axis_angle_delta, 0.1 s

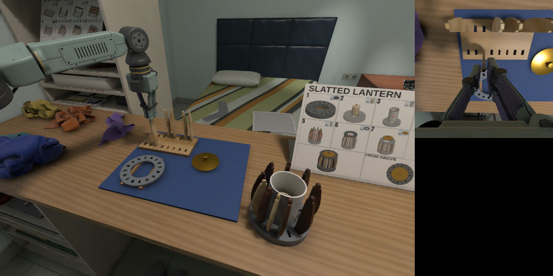R 812 13 947, 0 0 -100, -11 -99 0, 12. Base. Camera 232 -313 1265, 81 16 -57, 17 -98 -2

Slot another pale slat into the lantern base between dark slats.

position: 0.1 0.0 -0.9; rotation: -0.95 -0.31 0.01 0.1; gripper: 0.0
base: 0.0 0.0 0.0
